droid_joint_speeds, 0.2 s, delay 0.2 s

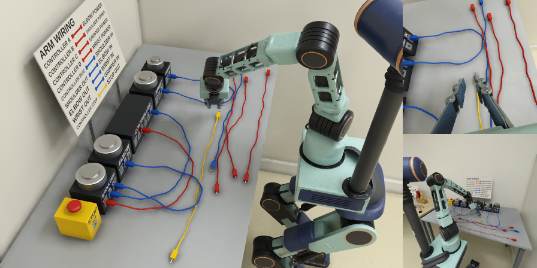R joints -64 23 -72 123 -11 41 81, 430 -122 77, 10 -49 -87, -98 -20 0, 25. Torso joints 206. Base. Camera 188 1059 1055, 17 -71 -68, -97 -24 0

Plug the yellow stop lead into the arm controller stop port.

[0.05, 0.06, 0.01, -0.02, 0.07, 0.04, 0.08, 0.82, 0.000, 0.000, 0.000, 0.00]
